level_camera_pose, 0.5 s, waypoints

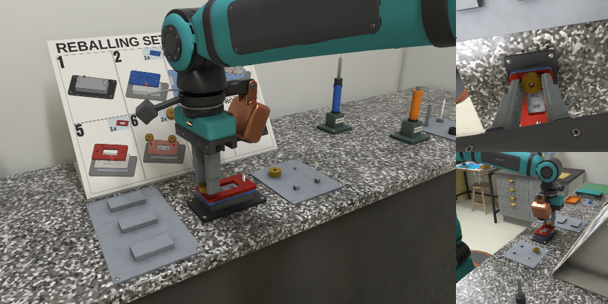R -43 273 508, 0 100 0, -56 0 83, 25. Camera 1228, -1 40 92, 100 3 0
R489568377500600500444500583025

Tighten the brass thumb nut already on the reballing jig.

R489568377500600500489500599000
